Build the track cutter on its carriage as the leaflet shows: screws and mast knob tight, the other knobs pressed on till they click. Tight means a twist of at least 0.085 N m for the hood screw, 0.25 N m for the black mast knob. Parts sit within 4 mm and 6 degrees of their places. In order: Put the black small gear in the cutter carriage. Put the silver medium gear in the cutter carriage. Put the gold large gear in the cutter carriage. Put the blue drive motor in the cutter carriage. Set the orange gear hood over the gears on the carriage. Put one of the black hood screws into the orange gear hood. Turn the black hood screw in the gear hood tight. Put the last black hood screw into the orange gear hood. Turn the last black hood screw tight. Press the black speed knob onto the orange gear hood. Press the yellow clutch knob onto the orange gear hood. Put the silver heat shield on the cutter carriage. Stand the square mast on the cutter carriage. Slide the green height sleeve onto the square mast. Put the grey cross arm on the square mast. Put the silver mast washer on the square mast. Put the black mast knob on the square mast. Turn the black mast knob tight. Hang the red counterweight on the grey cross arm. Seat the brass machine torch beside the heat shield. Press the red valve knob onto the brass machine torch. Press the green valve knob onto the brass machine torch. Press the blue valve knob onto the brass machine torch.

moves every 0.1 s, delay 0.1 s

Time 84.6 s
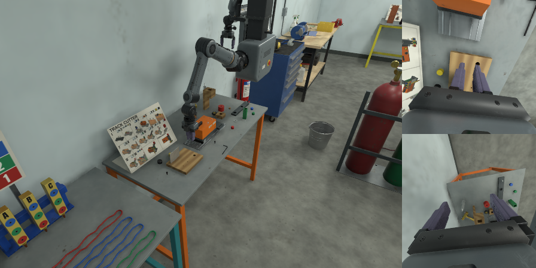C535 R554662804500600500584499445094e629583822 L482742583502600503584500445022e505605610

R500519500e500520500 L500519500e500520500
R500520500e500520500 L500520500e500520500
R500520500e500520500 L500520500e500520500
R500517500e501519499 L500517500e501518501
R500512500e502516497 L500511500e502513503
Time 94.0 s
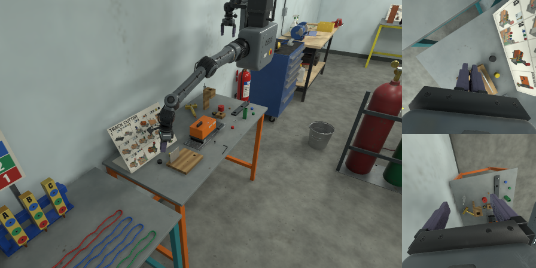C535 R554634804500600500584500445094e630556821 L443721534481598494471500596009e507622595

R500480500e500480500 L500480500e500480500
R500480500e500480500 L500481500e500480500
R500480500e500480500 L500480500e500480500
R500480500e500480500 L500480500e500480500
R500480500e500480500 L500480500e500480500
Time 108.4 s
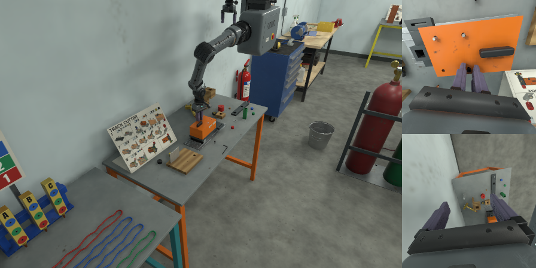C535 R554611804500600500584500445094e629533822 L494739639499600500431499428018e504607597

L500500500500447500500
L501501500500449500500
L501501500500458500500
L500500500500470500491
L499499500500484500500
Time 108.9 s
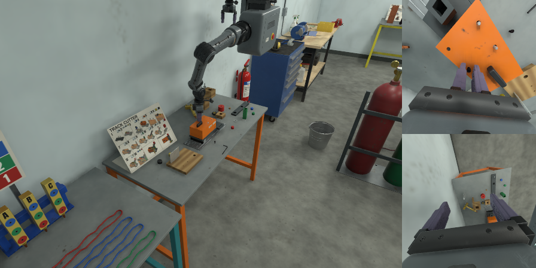C535 R554611804500600500584500445094e629533822 L494739639499600500512500401018e504607597

L500500500
hold
hold
hold
hold
L500500500500500500497
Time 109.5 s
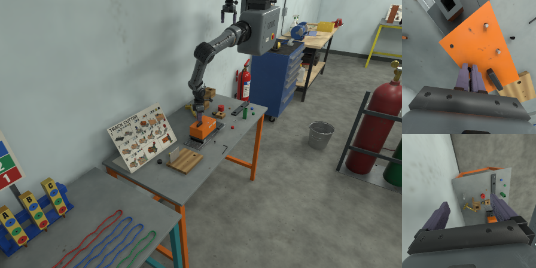C535 R554611804500600500584500445094e629533822 L494739639499600500521500402009e504607597

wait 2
L500499500500511500500
L500499500500524500500
L500499500500537500500
L500499500500547500500
L500499500500552500500
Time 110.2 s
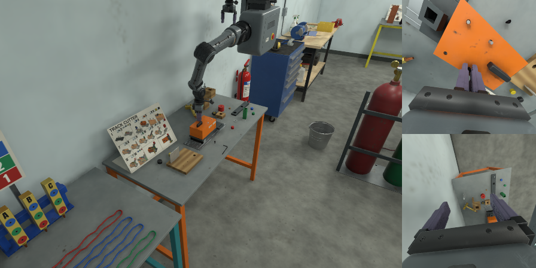C535 R554611804500600500584500445094e629533822 L494739639499600500478500402009e504607597

L500499500500553500500
L500499500500553500500
L500499500499552500500
L500499500499552500500
L500499501500553500500
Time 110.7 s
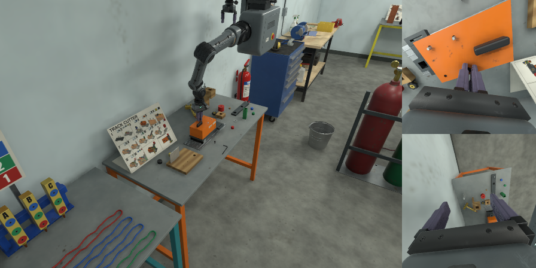C535 R554611804500600500584500445094e629533822 L494739639499600500406499465009e504607597

L500499501500552500500
L500499501499552500500
L500499501499553500500
L501499501500553499500
L501499501500552499500
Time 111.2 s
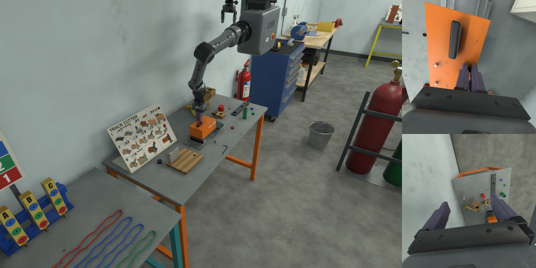C535 R554612804500600500584500445094e629533822 L494739640500600500420500560009e504607597

L501499501500552500500
L501499501500552500500
L501499501500553499500
L501499500500553499500
L501498500500552500500
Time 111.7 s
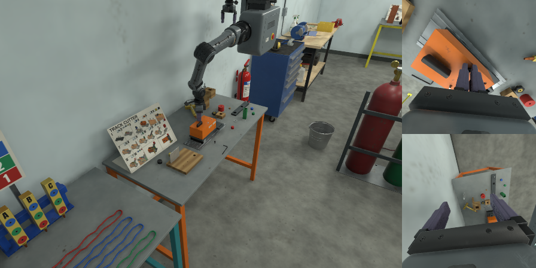C535 R553611804500600500584500445094e629533822 L494739640500600499518501598009e504607597

L501498500500552500500
L501498500499552500500
L501498500499552500500
L501498500500553499500
L501498500500553499500
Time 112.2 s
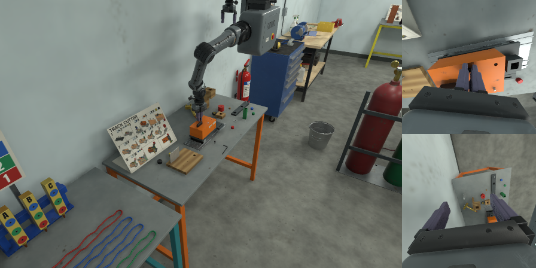C535 R554611804500600500584500445094e629533822 L494739640499600499592501539009e504607597

L501498500500551499500
L500498500500541500500
L500498500500530500508
L500498500499516500500
hold
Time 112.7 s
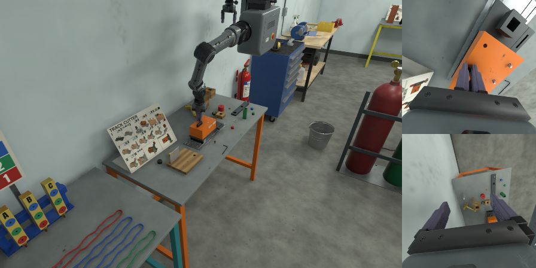C535 R554611804500600500584500445094e629533822 L495739639499600500597501474009e504607597

hold
hold
hold
L500500500500498500500
L500501500501489500500
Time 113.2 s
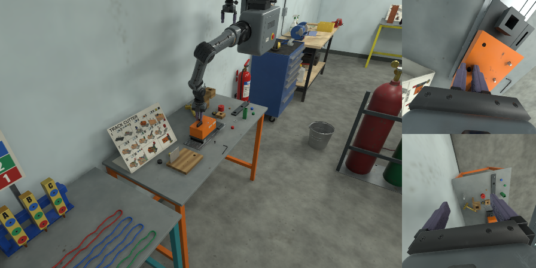C535 R554612804500600500584500445094e629533822 L495739639499600499596501474017e504607597

L500501500501477500500
L500500499500463500500
L500500500500453500500
L500500500500449500500
L501500500500447500500
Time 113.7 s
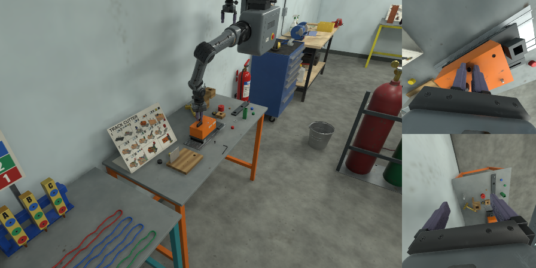C535 R554612804500600500584500445094e629533822 L494739640499600499590501544017e504607597

L500500500500447500500
L500500500501447500500
L500500500501447500500
L500500499500447500500
L500500500500447500500
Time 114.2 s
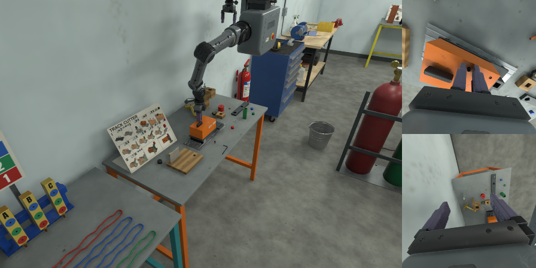C535 R554612804500600500584500445094e629533822 L494739640500600499510501599017e504607597

L500500500500447501500
L500500500500447500500
L500500500500448500500
L500500500500448500500
L500500500500447500500
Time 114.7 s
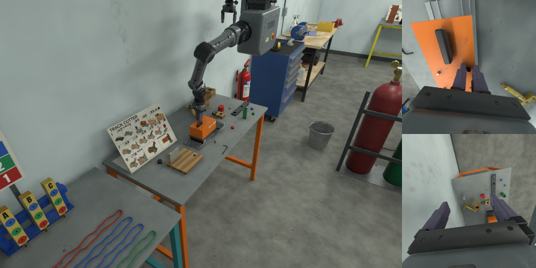C535 R554611804500600500584500445094e629533822 L494739640500600500428500570017e504607597

L500500500500447500500
L500500500501447500500
L500500500501447501500
L500500500500447500500
L500500500500447500500
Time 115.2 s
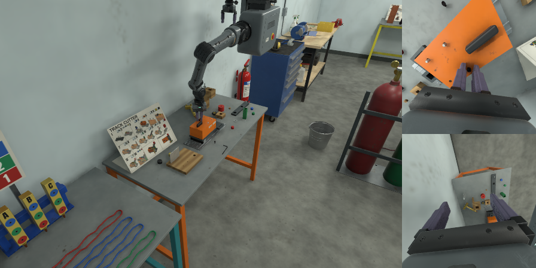C535 R554612804500600500584500445094e629533822 L494739639499600500403499477017e504607597

L500500500500447500500
L500500500500448500500
L500500500501448500500
L500500500501447500500
L500500499500449500500
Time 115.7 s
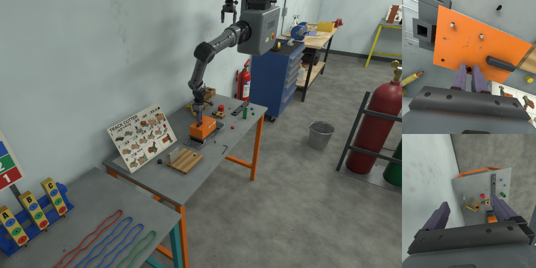C535 R554611804500600500584500445094e629533822 L494739639499600500468500405017e504607597

L500500500500458500500
L500500500500470500491
L500500500500484500500
hold
hold
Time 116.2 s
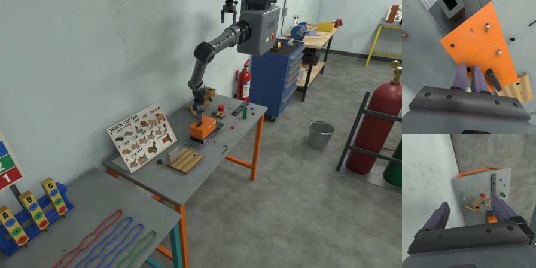C535 R554611804500600500584500445094e629533822 L494739639499600500525500403010e504607597

hold
hold
L500500500500500500497
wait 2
L500500500500511500500
L500499500500525500500
L500499500500538500500
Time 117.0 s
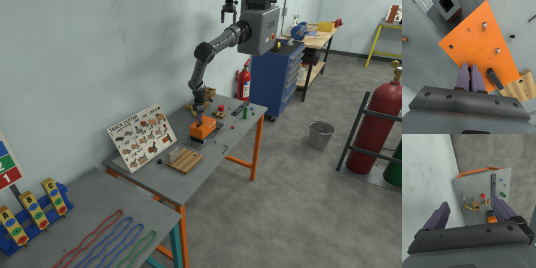C535 R554611804500600500584500445094e629533822 L494739639499600500513500401009e504607597

L500499501500548500500
L500499501500553500500
L500499501500553500500
L500499501499553500500
L500499501499554500500
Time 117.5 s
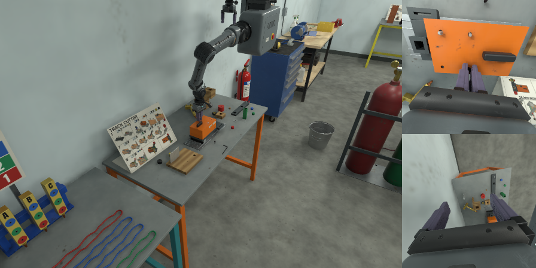C535 R554611804500600500584499445094e629533822 L494739639499600500428500430009e504607597

L500499501500554499500
L501499501500553499500
L501499501500553500500
L501499501500554500500
L501499501500554500500
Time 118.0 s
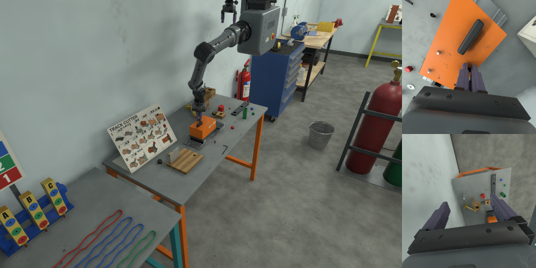C535 R554611804500600500584500445094e629533822 L494739640500600500406500534009e504607597

L501499501500553500500
L501499501500553499500
L501499501499554499500
L501499501500554500500
L501499501500553500500
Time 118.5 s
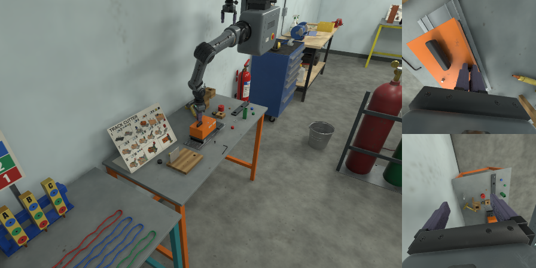C535 R553611804500600500584500445094e629533822 L494739640500600499480501598009e504607597

L501499501500553499500
L501499500500553499500
L501499500500553500500
L501499500500554500500
L501499500500554499500
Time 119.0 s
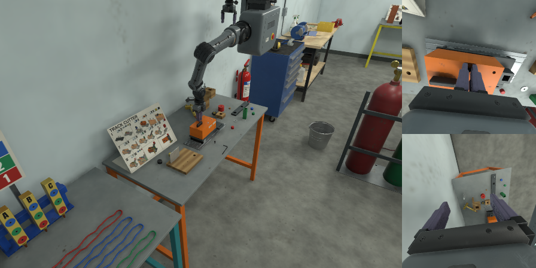C535 R554611804500600500584500445094e629533822 L494739640499600499573501568009e504607597

L501499500499553499500
L501499500499553500500
L501499500500552500500
L501499500500543499500
L501499500500530499508
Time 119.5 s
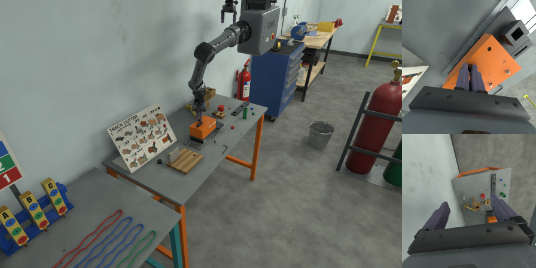C535 R553611804500600500584500445094e629533822 L495739640499600499599501487009e504607597

L501499500500516500500
hold
hold
L500499500
hold
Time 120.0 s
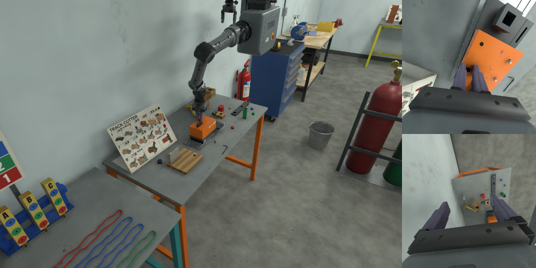C535 R554611804500600500584500445094e629533822 L495739639499600499594501467017e504607597

L499500500500498500500
L500500500500489500500
L500500500500477500500
L500499500500463500500
L500499500501452500500
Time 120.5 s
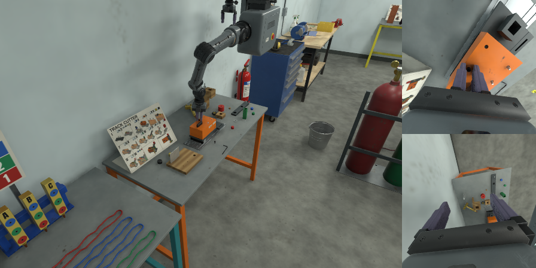C535 R554612804500600500584500445094e629533822 L495739640499600499600501491017e504607597

L500500500501448500500
L500500500500448500500
L500500500500447500500
L500500500500447500500
L500500500500447501500
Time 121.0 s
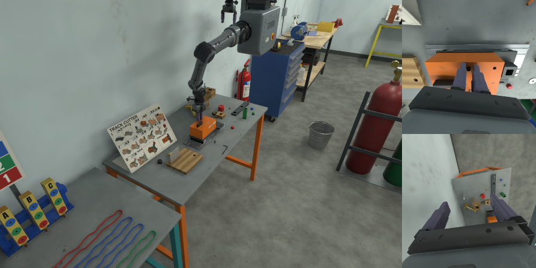C535 R554611804500600500584500445094e629533822 L495739640500600499562501578017e504607597

L500500500500447501500
L500500500500448500500
L500500500501448500500
L500500500501447500500
L501500499500447500500
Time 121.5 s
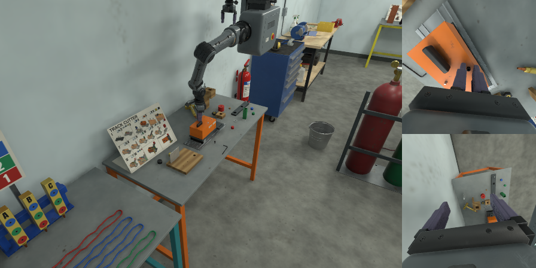C535 R554611804500600500584500445094e629533822 L494739640500600500467500594017e504607597

L500500500500447500500
L500500501500447500500
L500500500500448500500
L500500500501448500500
L500500500501447500500
